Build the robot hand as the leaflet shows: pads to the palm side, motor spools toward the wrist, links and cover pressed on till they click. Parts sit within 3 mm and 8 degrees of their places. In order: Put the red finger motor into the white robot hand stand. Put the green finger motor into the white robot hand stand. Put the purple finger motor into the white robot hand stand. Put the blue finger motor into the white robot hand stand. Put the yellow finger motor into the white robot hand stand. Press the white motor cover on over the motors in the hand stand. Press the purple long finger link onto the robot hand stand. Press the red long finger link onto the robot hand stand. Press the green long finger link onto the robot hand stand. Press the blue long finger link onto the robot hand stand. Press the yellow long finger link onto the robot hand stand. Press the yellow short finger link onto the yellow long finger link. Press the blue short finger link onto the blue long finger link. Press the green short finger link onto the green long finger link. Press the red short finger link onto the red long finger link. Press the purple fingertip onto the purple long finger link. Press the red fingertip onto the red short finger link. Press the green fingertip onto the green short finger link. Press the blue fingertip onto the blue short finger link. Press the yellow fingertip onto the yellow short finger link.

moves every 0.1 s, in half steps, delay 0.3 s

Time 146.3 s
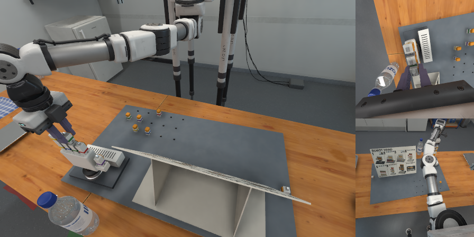C544 R413590325501600500527500596021e479545385

hold
R500502500
R500498500
R500496500
hold
hold
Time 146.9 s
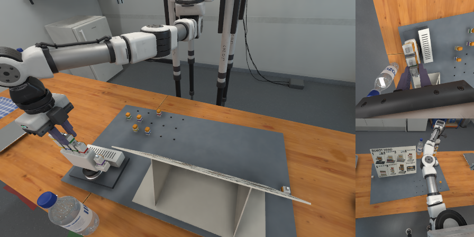C544 R413591325501600500527500596021e479545385

R500496500500500500514
R500496500500500500509
hold
hold
hold
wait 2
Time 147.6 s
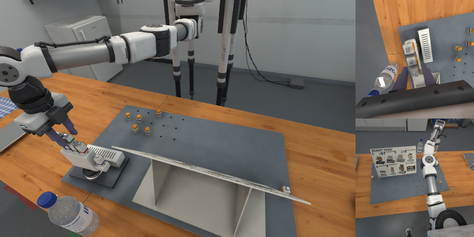C544 R413591325501600500527500596031e479545385

hold
R500472500
R507442499
R535414496500496500500
R571412493500492500508
R609434488501484503500e614466475
R632464485500476504500e642480472
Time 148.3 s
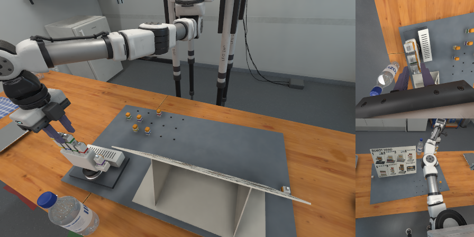C544 R413585325501600500527500596030e478543386

R643490484502468505500e653496482
R642502483502462505500
R642512483502458505500
R639520484501456507500e633518512
R640526482501456507500e623518518
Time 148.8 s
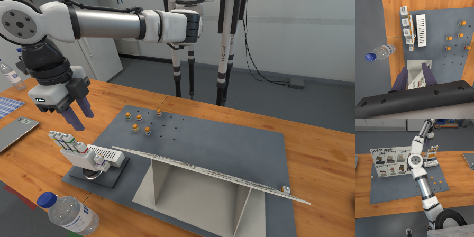C544 R440572322498600500511501599038e505536381

R640528482499456506500e616520526
R637532483499458506500e607522531
R637536483499458506500e602526537
R637538483498456505500e594526540
R635542482498456505500e586530543
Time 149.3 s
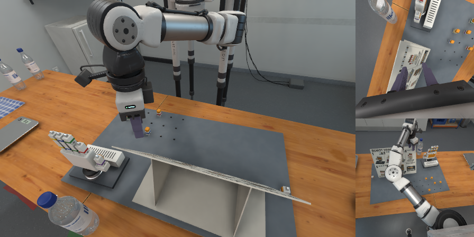C544 R475576317493600497474500596038e538540384

R635544482496456505500e579528544
R634548480496456505500e570530545
R634550481496456505500e562528543
R634552481496456505500e553532539
R634554481494456504500e547532537
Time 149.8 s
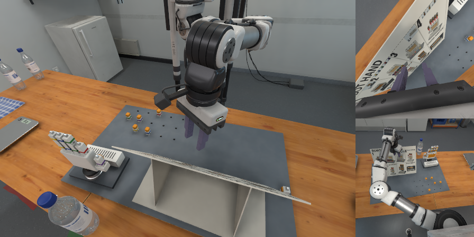C544 R509586313489599491440500580038e561547394

R632560481494456504500e540534533
R629564482494458504500e534534531
R626570483495460502500e526538529
R621574485496466500500e518536519
R614582486496472500500e510538511
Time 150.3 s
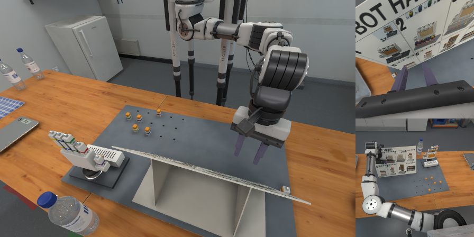C544 R543600308490598483414500551038e575555404

R598586487496482500500e504540506
R577584489496488498500
R545572494498494499500
R517550497
R501524498
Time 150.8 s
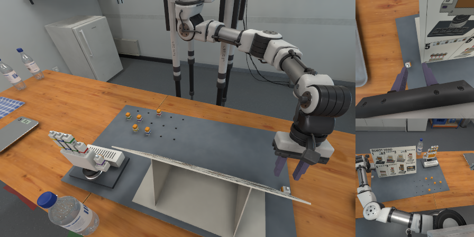C544 R573619304494597477403500526038e579565408

hold
hold
R500500500
hold
hold
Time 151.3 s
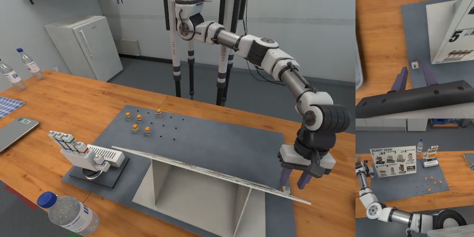C544 R578630304495597476403500524038e577571408

R500514500500502500500
R500528500500504500500
R499546502
R500552500
R500548500
R498536499
R498520499
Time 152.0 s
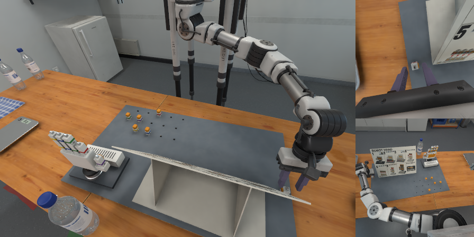C544 R578635304494597477403500525038e577573408

hold
hold
R500498500501500498462
hold
R500500500500500500500
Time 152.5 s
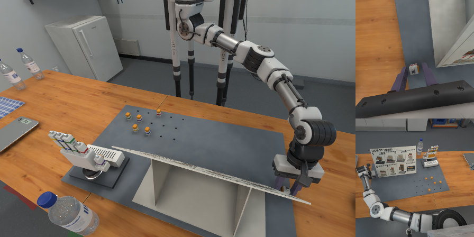C544 R578643304494597476403501525038e575577407

hold
hold
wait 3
R497474503
R488446508500502500500
R458420520500506500500
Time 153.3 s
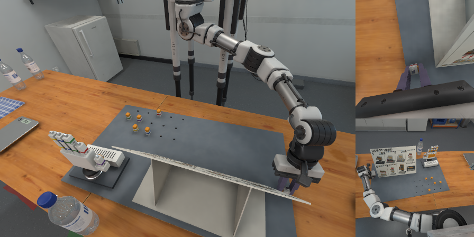C544 R578643304495597477403501525021e575577407

R424416536500512500500e534466531
R398420546500522500500e532464530
R386428549502530501500
R377438550502538501500
R372444545502544501500e501480498
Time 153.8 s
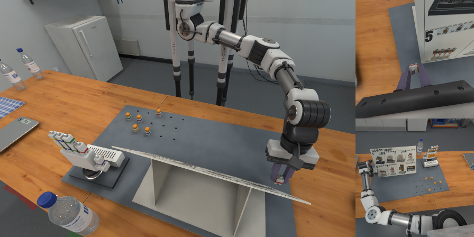C544 R568628309494597476405502531021e580572412

R369448542502548501500e491478485
R366448538502548501500e483478475
R364452535502548501500e473482463
R363454530502546501500e465476456
R363456526502546501500e457476450
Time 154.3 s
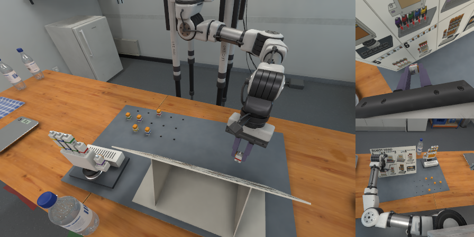C544 R537613320487597480421502562021e583566414

R365456522500546500500e448482446
R362456519500548500500e439478442
R363460517500546500500e431480438
R363462512500546500500
R362460508499546502500e409476439
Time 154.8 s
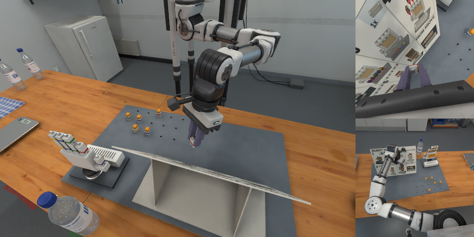C544 R503601327480597488452501588021e574561403

R362464504500546500500e402472445
R361464501500546500500e391472449
R361466496500544500500e379476452
R361468492499542502500e371478459
R362470486499538502500e359476467
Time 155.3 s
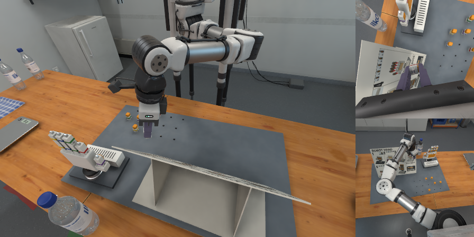C544 R468591329478597497491500600021e552555388

R365476483499532502500e352476477
R374482478498520499500
R390492477498512499500
R426504480
R460516486
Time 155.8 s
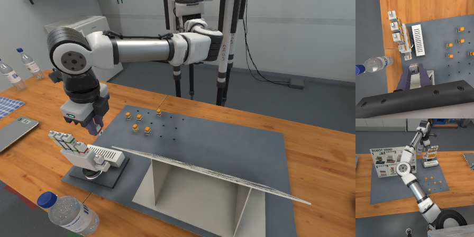C544 R433584326478597506524499597021e518548379

R487520490
R497518497
R501512498
R502508501
hold
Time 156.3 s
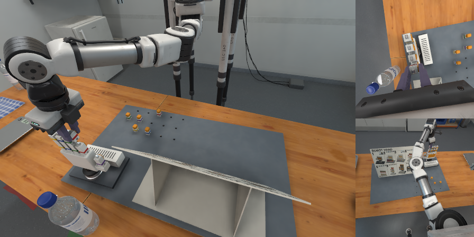C544 R419586323478597506527500596021e497547380

R500500500
hold
hold
hold
R500504500499500502500
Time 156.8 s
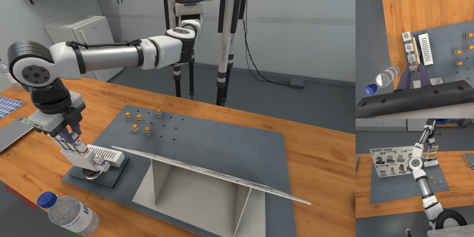C544 R420587323478597506527500596021e497548379

R501508498498500504500
R501516498
R500520500
R500522500
R500518500
R500510500
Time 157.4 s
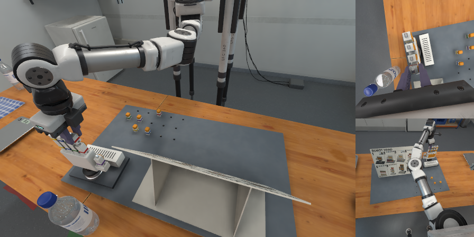C544 R419588323477597505527501596021e499550379

hold
hold
R498502499
R498498499
R498496499
hold
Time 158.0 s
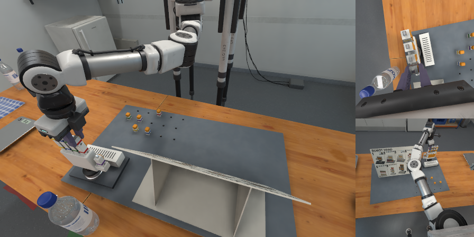C544 R420591323477597505527501596021e499551379

hold
R500496500499500502515
R500496500499500502509
hold
hold
hold
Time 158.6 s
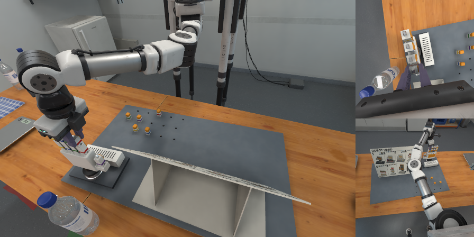C544 R420591323477597506527501596021e499551379

hold
hold
hold
R500474500
R499446502
R502408510501502498500
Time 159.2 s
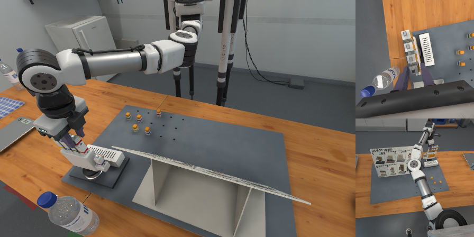C544 R419591323477597505527501596030e499551379

R508394526499502497508
R517400560500502496500e535448505
R526432593499500493500e568464500
R534478614498502490500e583490496
R534516623498502490500e588514496
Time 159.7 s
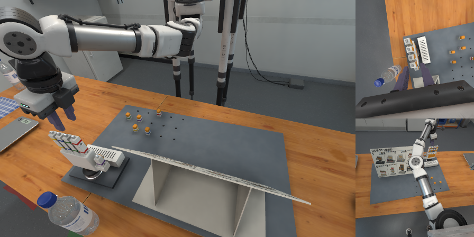C544 R420575325477597506528501596030e498543380

R535548621500502489500e576526497
R532564618500502489500e562528499
R531578611500502489500e555538501
R531584606500502491500e546538501
R529592601500502489500e537538501
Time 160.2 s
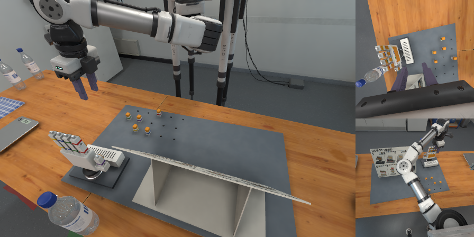C544 R428572355485599503529501596038e517541379

R527598596499504488500
R525604590499504488500
R524608583500502491500
R521612575500502491500e507542499
R519614566499502493500
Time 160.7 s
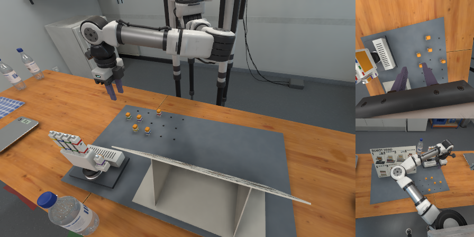C544 R435594380494600501531501595038e527550380

R513608550498502495500
R508598535
R505574518501500498500
R501548507e499520502
R500522500
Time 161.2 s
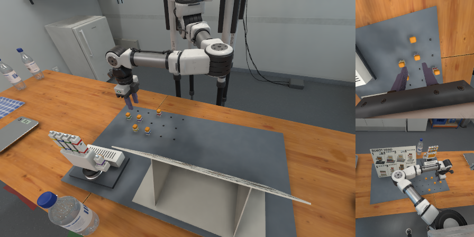C544 R440622396500600499533501594038e529562380

hold
hold
hold
R500514500
R499528497500502500500
R499544497
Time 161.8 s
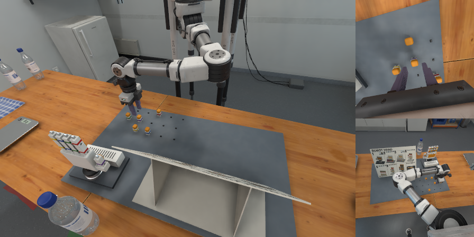C544 R440630398500600500533500595038e529567380

R499550497
R499548502
R499536502
R500520500
hold
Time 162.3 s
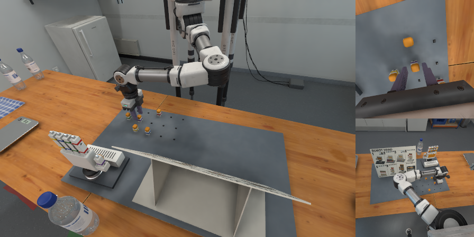C544 R440639397501600500534500594038e528572381

hold
R500500500500500500462
hold
hold
hold
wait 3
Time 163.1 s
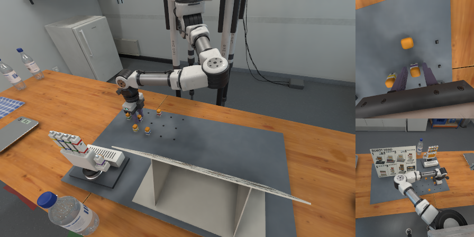C544 R440643398501600500534500594038e528574381

hold
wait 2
R500472496
R497444483
R494418451500498500500
R487412417
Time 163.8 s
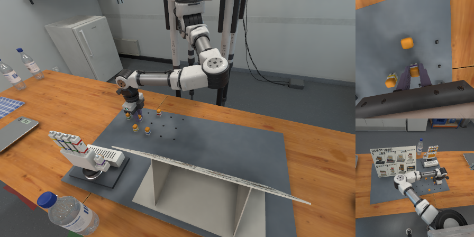C544 R440643398501600500534500594022e528574381

R484410394500498500500e494446493
R480418384500498500500e484448493
R481424377498496499500e475454493
R480430375498496499500e464462492
R481434373498496499500
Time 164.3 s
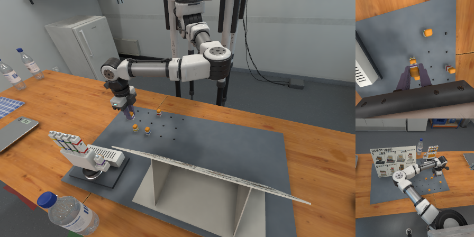C544 R438622380501600500532500595022e528565380

R480436370e445460495
R478442369499496502500e434462496
R479446367497496501500e426468499
R480456375e415472503
R481468386
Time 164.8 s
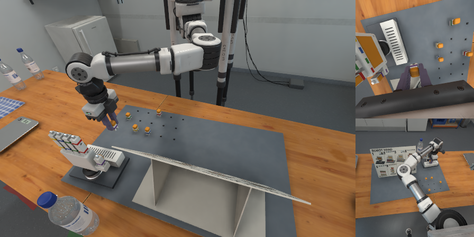C544 R433605348502600500529499596021e518555378

R488492420
R493510453
R498520479
R499518493
R500514500
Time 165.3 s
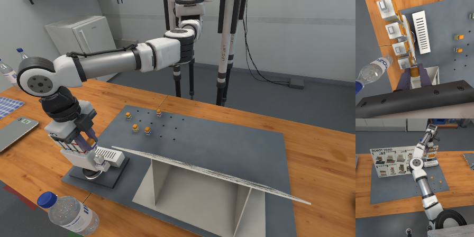C544 R428597322501600500528499596022e497549379

R500508500500498500500
hold
R500500500
hold
hold
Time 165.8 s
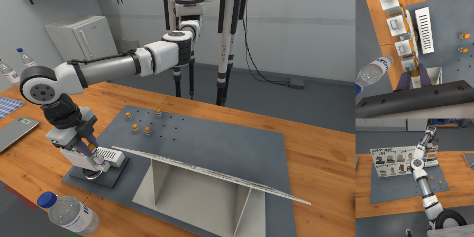C544 R428600321501600500528500596022e496551380

R500506500499502502500
R502514501
R503520499
R500522500
R500522500
R500518500
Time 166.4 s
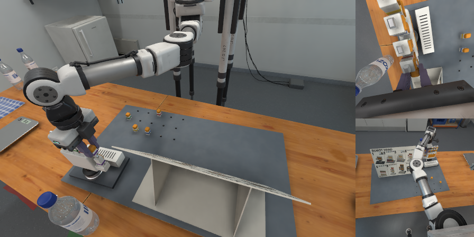C544 R429602321500600499528501596022e497551379

R500510500
hold
R500504500502500501500
hold
hold
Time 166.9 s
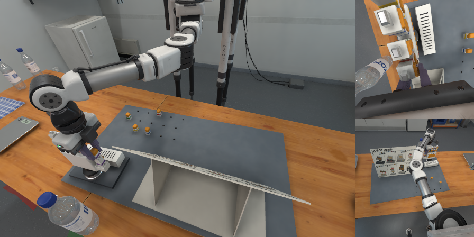C544 R428605320501600499528501596022e497554379

R500500500
R500496500
hold
hold
R500496500502500501514
R500496500502500501509
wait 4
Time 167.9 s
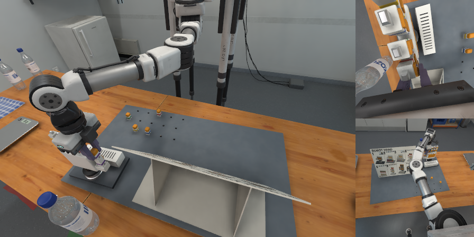C544 R428605320501600499528501596021e497554379

hold
hold
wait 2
R502472501
R504440506
R512408527
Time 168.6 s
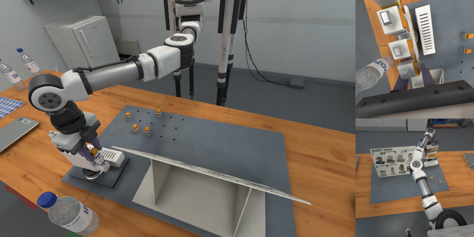C544 R428605320500600500528500596030e497553379

R525402557500502500508e560454499
R539426592e597464498
R551462620e614480501
R558500634501502498500e620508506
R558520634e605514510
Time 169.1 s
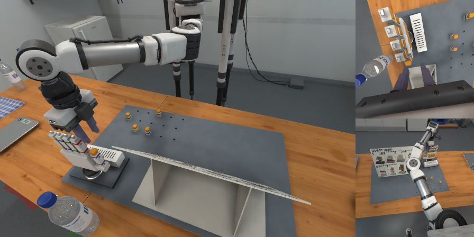C544 R432587328500600499528501596030e502547379

R557538631503502499500e597526513
R555550630e583528516
R554556628504502500500e578534518
R553564625503502499500e566534519
R551570620503502499500e562542519
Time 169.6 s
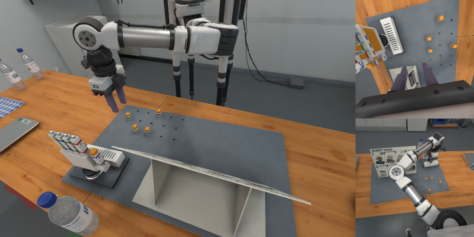C544 R445590360500600498530502595038e530547381

R550578617503502499500e553544519
R548586612e546544519
R544594606503502499500
R536596586
R526592564
